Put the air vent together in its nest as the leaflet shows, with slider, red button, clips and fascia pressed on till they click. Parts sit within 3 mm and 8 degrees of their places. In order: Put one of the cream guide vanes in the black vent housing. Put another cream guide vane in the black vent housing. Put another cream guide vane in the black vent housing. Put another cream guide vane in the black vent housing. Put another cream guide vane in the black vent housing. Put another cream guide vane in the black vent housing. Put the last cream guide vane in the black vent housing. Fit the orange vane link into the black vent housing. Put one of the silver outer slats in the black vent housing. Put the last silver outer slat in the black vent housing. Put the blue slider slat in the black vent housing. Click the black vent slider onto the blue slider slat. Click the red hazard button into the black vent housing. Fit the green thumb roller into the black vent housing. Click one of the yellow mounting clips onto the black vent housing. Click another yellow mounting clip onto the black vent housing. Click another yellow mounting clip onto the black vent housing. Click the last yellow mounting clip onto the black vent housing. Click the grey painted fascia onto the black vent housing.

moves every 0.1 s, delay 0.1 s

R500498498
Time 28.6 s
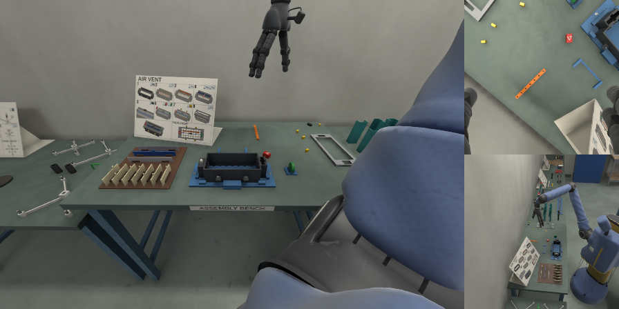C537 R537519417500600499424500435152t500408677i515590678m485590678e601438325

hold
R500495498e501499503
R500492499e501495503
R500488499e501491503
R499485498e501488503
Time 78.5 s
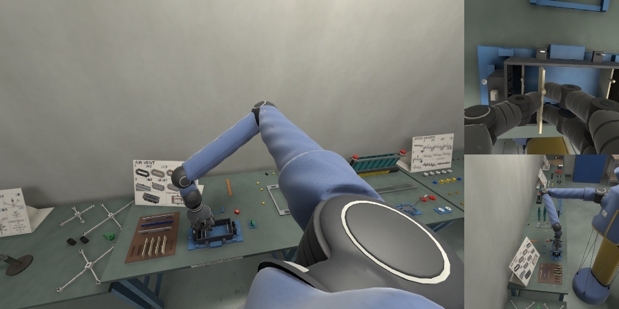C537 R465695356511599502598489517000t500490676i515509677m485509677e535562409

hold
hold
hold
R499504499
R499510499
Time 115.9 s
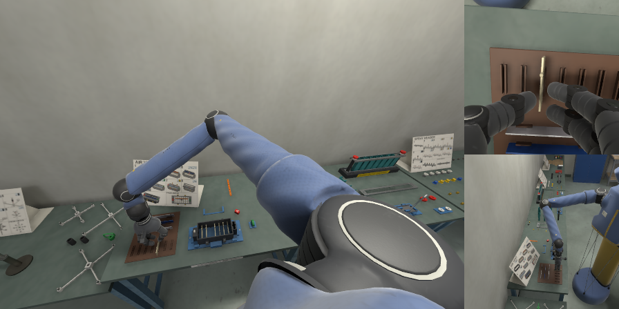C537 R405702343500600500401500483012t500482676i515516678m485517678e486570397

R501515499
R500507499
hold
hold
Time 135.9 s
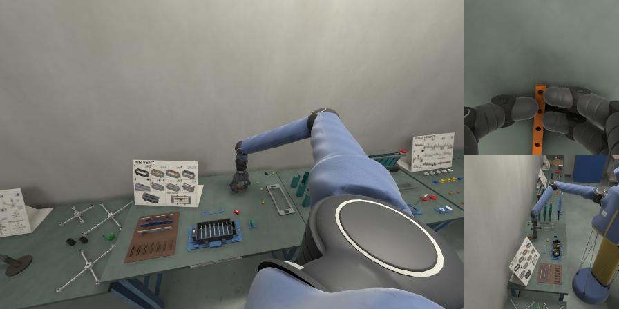C537 R514714437500600500406500465004t500485660i515511660m485511660e595564398

R491470471499486499500
R485471455499478498500
R481474445498472497500e495489503
R480478441498470497500e490489505
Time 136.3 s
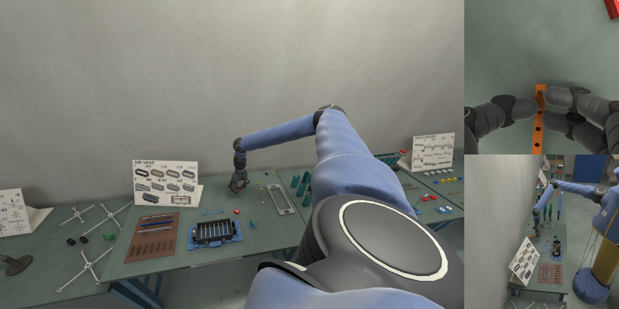C537 R509702424501600500417501444004t500485660i515511660m485511660e597559397

R479482438498469497500
R480484438498469496500
R479485438499469496500
R479485438499469497500e469495511
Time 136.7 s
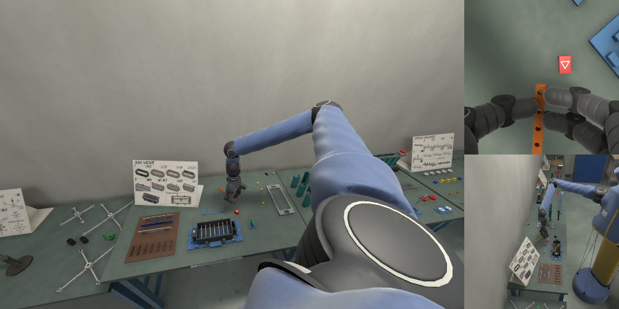C537 R502695399506600500450503414004t500485660i515511660m485511660e590557400

R479486437499468496500t500520485i500486492m500486492
R480488438499469496500
R480490440500471497500
R483494447500474497500e454502511
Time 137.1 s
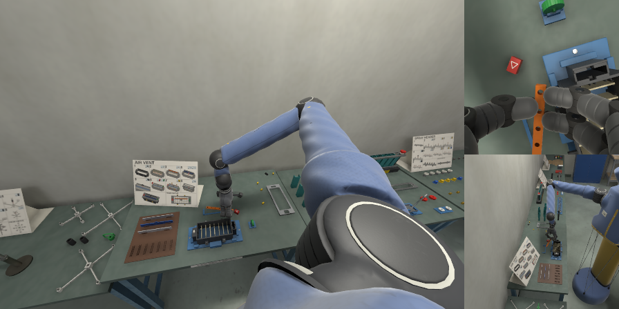C537 R494690374510599504493504400004t500485660i515511660m485511660e572556406

R489502463500482498500e464503507
R494510479500490499500e479507503
R499515491e494512500
R500515497
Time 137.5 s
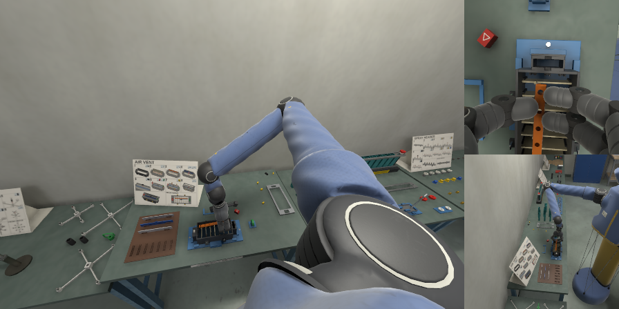C537 R490692361511599507516505401004t500485660i515511660m485511660e560558408

R500510499
R499501499500500500500
hold
hold
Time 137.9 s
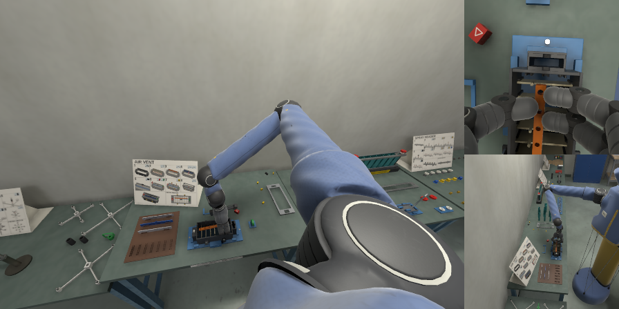C537 R490695361511599507516505401004t500485660i515511660m485511660e559560408

R500499498
hold
hold
R500500498
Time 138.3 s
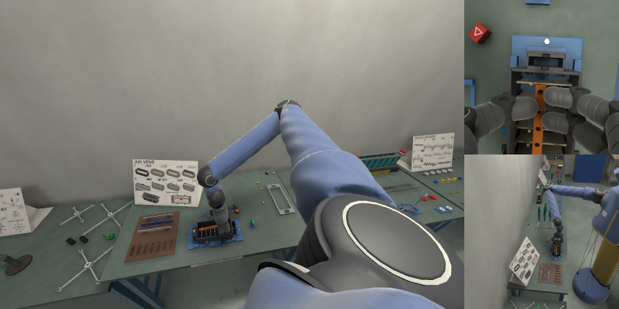C537 R490695361511599507516505401004t500485660i515511660m485511660e559560408

hold
hold
hold
R499499504501499500500
R498501509502499500500
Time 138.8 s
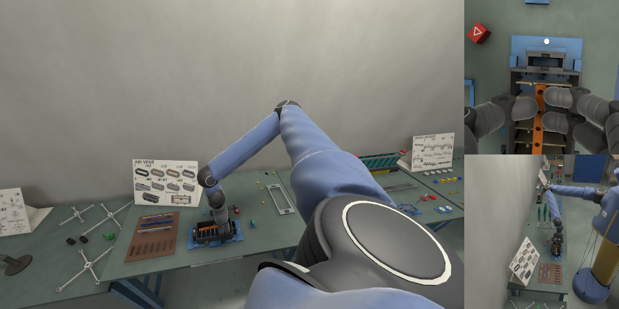C537 R490695361511599507516505401004t500485660i515511660m485511660e559560408

R498504508
R498505504502500500500t500521484
R499503501
hold
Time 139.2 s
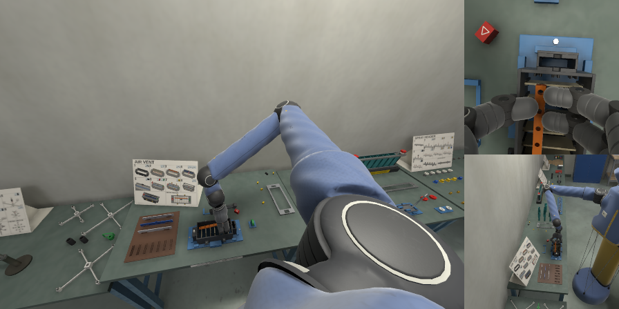C537 R489697364511599509517507402004t500485660i515511660m485511660e558561408

hold
hold
hold
hold
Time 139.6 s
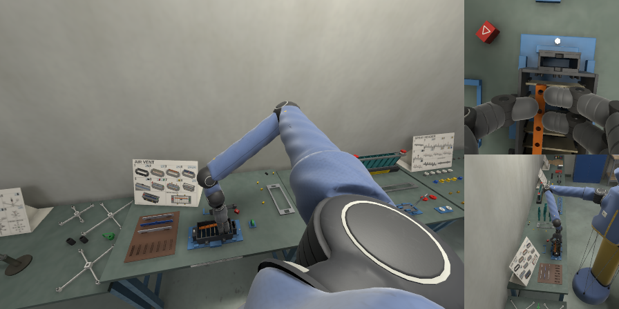C537 R489697364511599509517507402004t500485660i515511660m485511660e558561408

hold
R499498499
hold
hold
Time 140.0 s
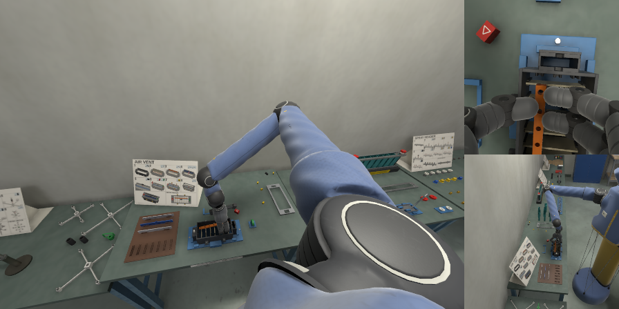C537 R489697364511599509517507402004t500485660i515511660m485511660e558561408

hold
R501500498
R501501498
R501502498
R500501498
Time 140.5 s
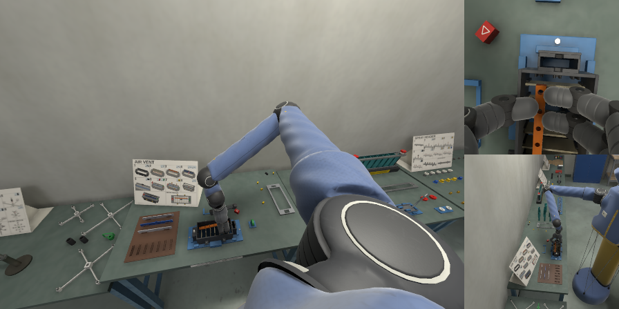C537 R489698364511599509517507402004t500485660i515511660m485511660e558562408

hold
R499499499
hold
hold
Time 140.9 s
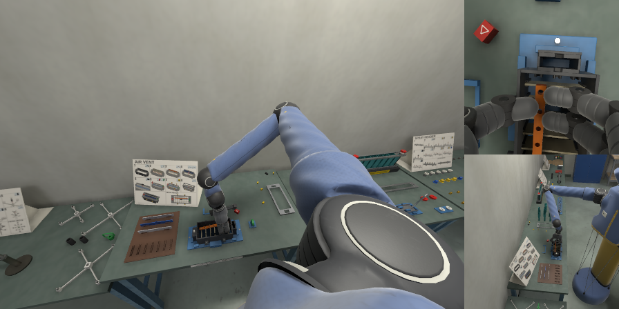C537 R489699364511599509517507402004t500485660i515511660m485511660e558562408

hold
R500498498t500512491i500492496m500492496
R500498497t500501500i500499500m500499500
R500498497t500499500i500501500m500501500
R500497497t500497500i500503500m500503500
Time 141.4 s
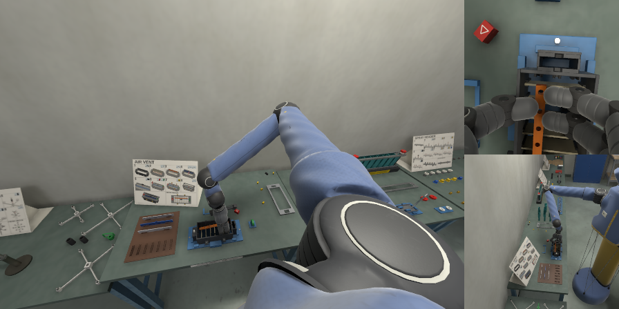C537 R489698364511599509517507402005t500485660i515511661m485511661e558562408

R500496497t500496500i500505500m500505500
R500495498t500496500i500505500m500505500
R500492498t500498499
R500487498t500500499
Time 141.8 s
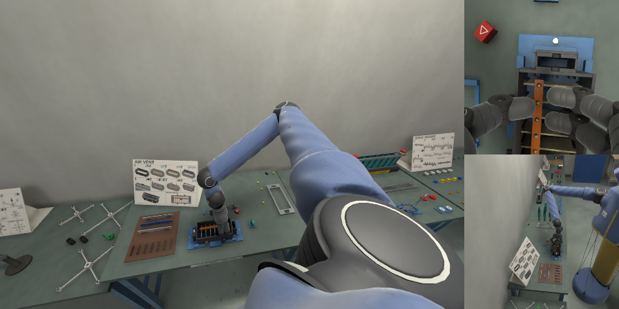C537 R489697363511599509517507402013t500481660i515516661m485516661e558561408

R500483498
R500481499e506486500
R500481499e506486500
R499484499
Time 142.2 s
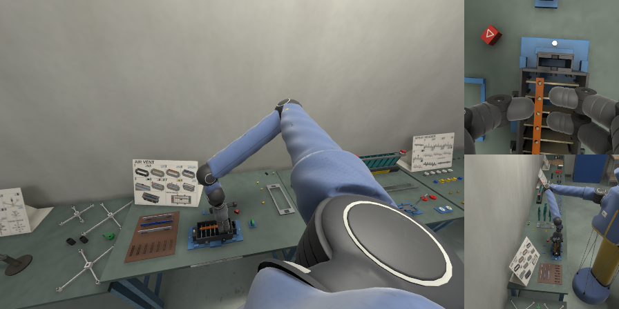C537 R489691363511599510517508402014t500481659i515517661m485517661e559557408

R500491498
hold
hold
hold
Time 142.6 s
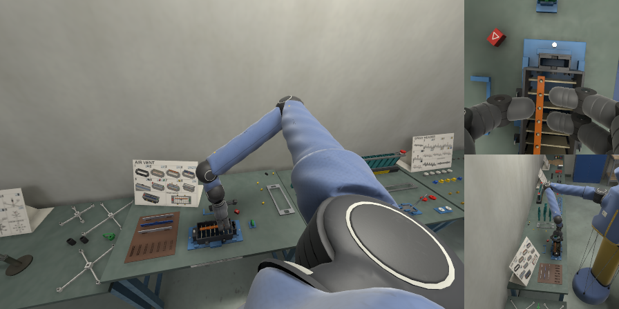C537 R489688363511599509517507402014t500481659i515517661m485517661e560556408

Rt500498503i500503502m500503502
Rt500483514i500518513m500518513
Rt500459520i500545520m500545520
Rt500440515i500560515m500560515
Rt500449505i500554504m500554504
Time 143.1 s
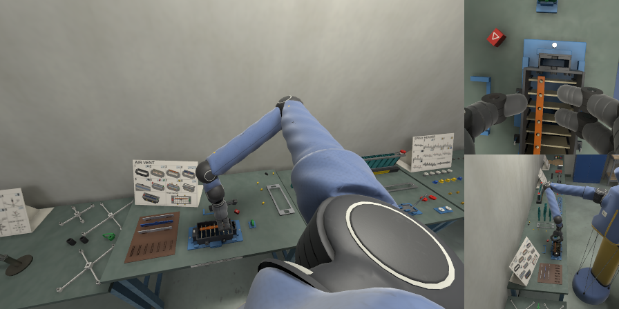C537 R489688363511599509517507402070t500454677i515546678m485546678e560556408

Rt500469499
Rt500484497i500515497m500515497
Ri500505499m500505499
hold
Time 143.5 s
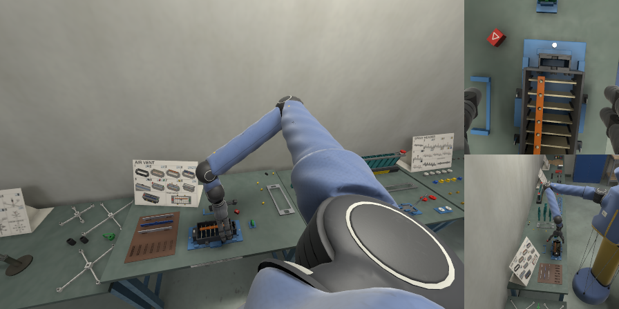C537 R489688363511599509517507402152t500410678i515590678m485590678e560556408

Rt500500498i500496500m500497500
Rt500513505i500481506m500481506
Rt500529509i500477507m500477507
Rt500529508i500477505m500477505
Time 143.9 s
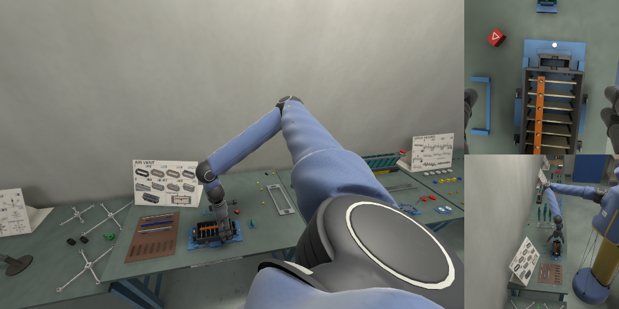C537 R489688363511599509517507402143t500415679i515581681m485581681e560556408

Rt500530506i500477504m500477504
Rt500523503i500477502m500477502
Rt500519501i500477501m500477501
Rt500512499i500477499m500477499
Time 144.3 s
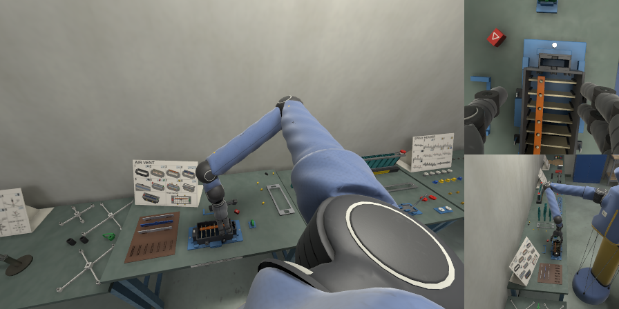C537 R489688363511599509517507402080t500450687i515552686m485552686e560556408

Rt500509498i500478498m500478498
Rt500510497i500483497m500483497
Rt500512496i500487496m500487496
Rt500512496i500491497m500491497
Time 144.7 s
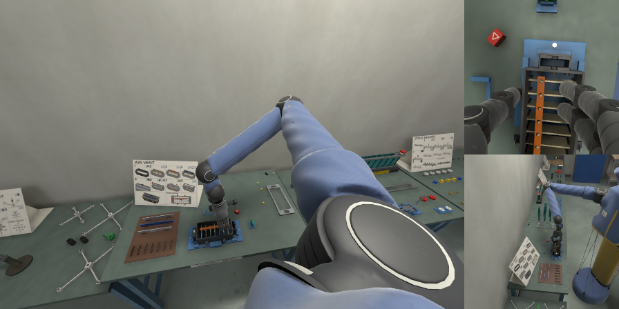C537 R489688363511599509517507402041t500464685i515527684m485527684e560556408

Rt500512495i500493496m500492496
R492497498t500512494i500494496m500493496
R478494498499500500500
R461493499499500501500
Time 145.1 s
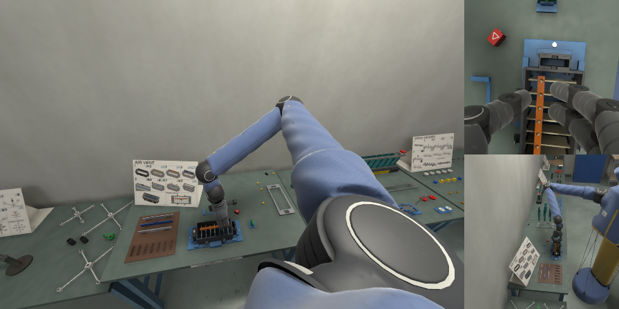C537 R487688363511599509517507402016t500479678i515518679m485517679e555555409

R448494499498500502500
R441498499498500502500e458500503
R439502499498500502500e455502501
R439504499499500503500e456505499
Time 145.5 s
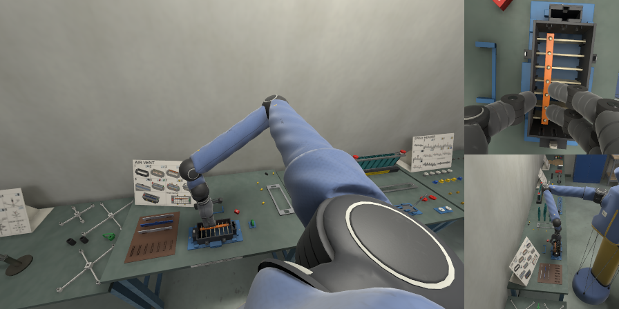C537 R465687363509599506517505402012t500482677i515517678m485516678e536555409

R441505499499500503500e458507497
R441506499498500503500e461509496
R440505499498500503500e460509494
R441508499499500503500e461511493
